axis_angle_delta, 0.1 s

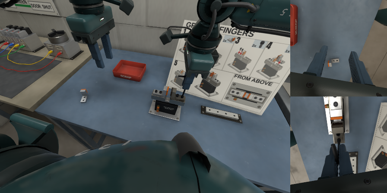R 397 -24 1023, 1 0 -100, 99 14 1, 5. L 366 231 1084, 0 0 -100, -100 0 0, 42. Base. Head 17 50. Camera 103 23 1279, 62 19 -76, 29 -96 0

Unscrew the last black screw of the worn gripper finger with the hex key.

right position: -0.2 -0.1 -0.1; rotation: 0.00 0.02 1.00 29.5; gripper: 0.0
left position: 0.0 0.0 0.0
